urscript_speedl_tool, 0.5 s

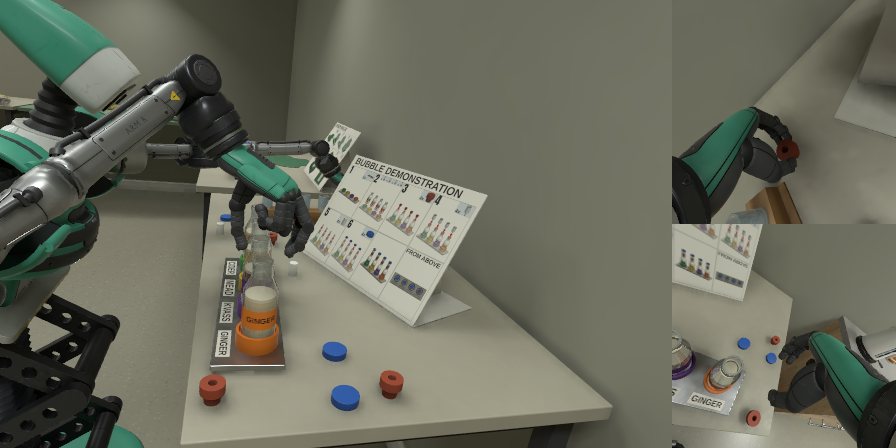R -70 214 558, 0 100 0, 100 0 5, 50, tips 15 14 124, 24 79 125, 6 79 125, -10 41 66, -21 39 59. L 75 373 1289, 0 100 0, -100 0 -6, 25, tips 15 -27 124, 24 -67 125, 6 -68 125, -10 -41 57, -21 -40 52. Base. Camera 1231, 4 30 95, 99 -12 0

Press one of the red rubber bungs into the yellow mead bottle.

speedl(in_tool([0.000, 0.000, 0.000, 0.00, 0.00, 0.00]), a=5) # right
rq_move(120) # right
set_thumb([0.000, 0.000, 0.000]) # right
set_index([0.000, 0.000, 0.000]) # right
set_middle([0.000, 0.000, 0.000]) # right
set_ring([0.000, 0.000, 0.000]) # right
set_little([0.000, 0.000, 0.000]) # right
speedl(in_tool([0.027, 0.037, -0.136, 0.00, 0.00, 0.00]), a=5) # left
rq_move(227) # left
set_thumb([0.000, -0.006, -0.004]) # left
set_index([0.000, 0.006, -0.003]) # left
set_middle([-0.001, 0.005, -0.002]) # left
set_ring([-0.002, -0.004, -0.001]) # left
set_little([0.000, 0.000, 0.000]) # left
set_base([0.000, 0.000, 0.000])
